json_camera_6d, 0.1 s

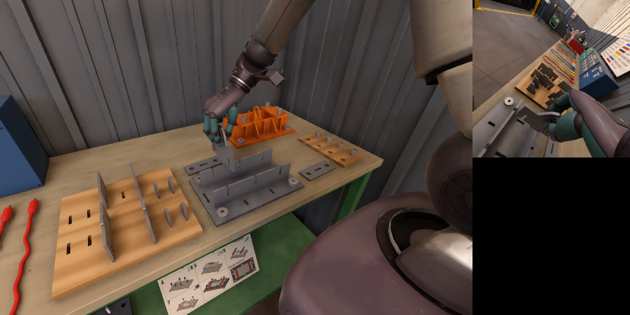R -39 -47 570, -5 82 57, -86 25 -44, 1, tips 15 38 124, 24 55 125, 6 55 126, -10 42 56, -22 41 51. Base. Camera 434, 1 -83 -56
{"arm": {"position": [-0.039, -0.047, 0.570], "rotation": [0.507, 0.511, -0.694, -0.861, 0.255, -0.441], "gripper": 0.001, "thumb": [0.015, 0.038, 0.124], "index": [0.024, 0.055, 0.125], "middle": [0.006, 0.055, 0.126], "ring": [-0.010, 0.042, 0.056], "little": [-0.022, 0.041, 0.051]}, "base": [0.000, 0.000, 0.000]}

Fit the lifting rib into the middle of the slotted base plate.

{"arm": {"position": [0.014, -0.043, 0.585], "rotation": [0.506, 0.510, -0.695, -0.861, 0.255, -0.440], "gripper": 0.000, "thumb": [0.016, 0.053, 0.119], "index": [0.022, 0.047, 0.122], "middle": [0.005, 0.047, 0.122], "ring": [-0.010, 0.042, 0.056], "little": [-0.021, 0.041, 0.052]}, "base": [0.000, 0.000, 0.000]}
